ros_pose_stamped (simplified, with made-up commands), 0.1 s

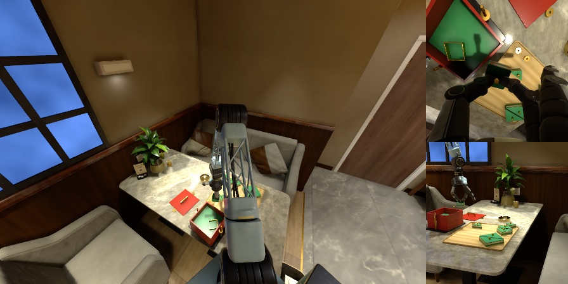R 560 -284 232, 1 0 -100, 86 -51 1, 8, tips 0 -18 175, 30 103 174, 0 13 177, -30 100 175. Base. Camera 12 150 1172, 67 -50 -55, -60 -80 0
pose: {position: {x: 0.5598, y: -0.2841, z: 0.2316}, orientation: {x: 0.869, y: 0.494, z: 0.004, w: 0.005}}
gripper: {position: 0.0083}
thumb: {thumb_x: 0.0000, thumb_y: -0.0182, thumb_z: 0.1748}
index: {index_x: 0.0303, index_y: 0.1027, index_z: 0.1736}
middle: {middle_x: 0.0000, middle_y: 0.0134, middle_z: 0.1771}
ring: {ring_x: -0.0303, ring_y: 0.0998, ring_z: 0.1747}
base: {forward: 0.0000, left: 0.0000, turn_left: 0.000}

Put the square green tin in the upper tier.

pose: {position: {x: 0.5146, y: -0.2417, z: 0.2462}, orientation: {x: 0.840, y: 0.543, z: 0.003, w: 0.001}}
gripper: {position: 0.0000}
thumb: {thumb_x: 0.0000, thumb_y: -0.0102, thumb_z: 0.1718}
index: {index_x: 0.0303, index_y: 0.1083, index_z: 0.1698}
middle: {middle_x: 0.0000, middle_y: 0.0010, middle_z: 0.1720}
ring: {ring_x: -0.0303, ring_y: 0.0994, ring_z: 0.1749}
